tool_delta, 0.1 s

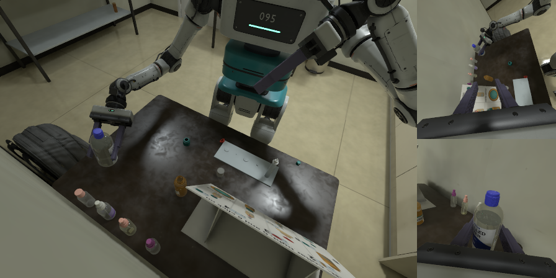R -316 570 355, -7 31 -95, -99 -13 3, 62. L 148 300 402, -68 72 -14, 33 48 81, 51. Base. Camera 695, 5 79 61, 100 -6 0

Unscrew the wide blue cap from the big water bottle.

R518439490510504487495 L502505517497496534500 B500500500
